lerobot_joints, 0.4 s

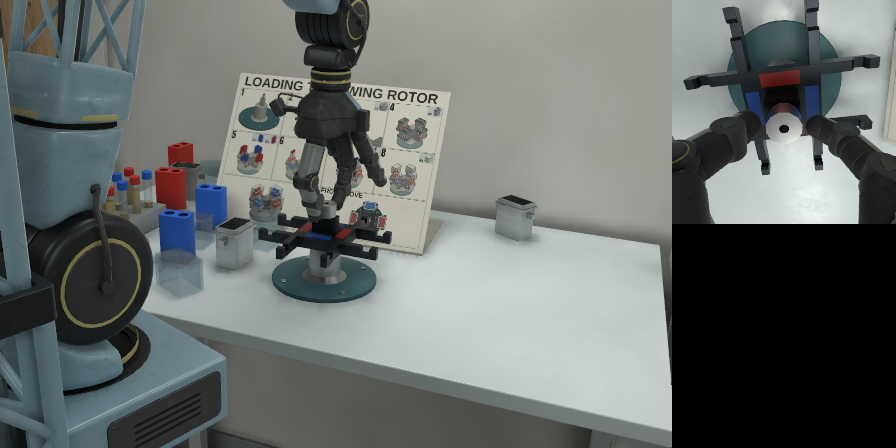R joints -3 7 6 124 -1 49 -2, 535 66 135, 0 0 -100, 98 20 0, 39, tips 0 -33 176, 30 125 157, 0 30 179, -30 122 159. Torso joints 355. Base. Camera -278 -663 514, 70 61 -36, 67 -74 3
{"j1.pos": -2.8, "j2.pos": 7.2, "j3.pos": 5.5, "j4.pos": 124.3, "j5.pos": -1.1, "j6.pos": 48.6, "j7.pos": -2.2, "grip.pos": 26, "thumb_x.pos": 0.0, "thumb_y.pos": -32.5, "thumb_z.pos": 176.1, "index_x.pos": 30.3, "index_y.pos": 124.8, "index_z.pos": 156.9, "middle_x.pos": 0.0, "middle_y.pos": 30.2, "middle_z.pos": 178.5, "ring_x.pos": -30.3, "ring_y.pos": 121.9, "ring_z.pos": 159.5, "t1.pos": 355.2, "forward.pos": 0.0, "left.pos": 0.0, "turn_left.pos": 0.0}

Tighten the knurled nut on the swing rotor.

{"j1.pos": -0.7, "j2.pos": 7.3, "j3.pos": 7.9, "j4.pos": 124.3, "j5.pos": -1.6, "j6.pos": 48.5, "j7.pos": -28.7, "grip.pos": 26, "thumb_x.pos": 0.0, "thumb_y.pos": -32.5, "thumb_z.pos": 176.0, "index_x.pos": 30.3, "index_y.pos": 124.9, "index_z.pos": 157.1, "middle_x.pos": 0.0, "middle_y.pos": 30.7, "middle_z.pos": 178.5, "ring_x.pos": -30.3, "ring_y.pos": 126.2, "ring_z.pos": 155.3, "t1.pos": 355.2, "forward.pos": 0.0, "left.pos": 0.0, "turn_left.pos": 0.0}
